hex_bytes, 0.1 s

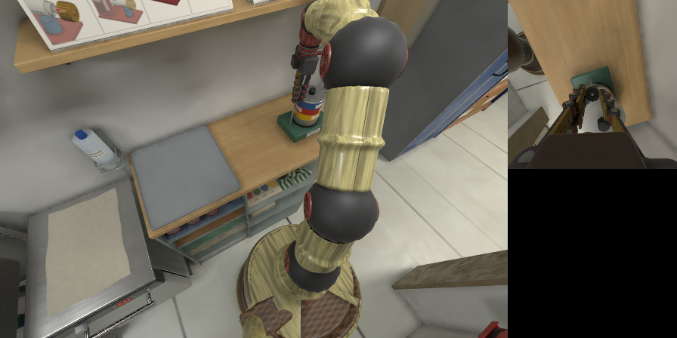R 177 549 702, -2 100 4, -22 -4 97, 28. Base. Camera 775, 0 85 53, 100 0 0

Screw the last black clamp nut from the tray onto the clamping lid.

8008008008017EEAD8FFF800800800
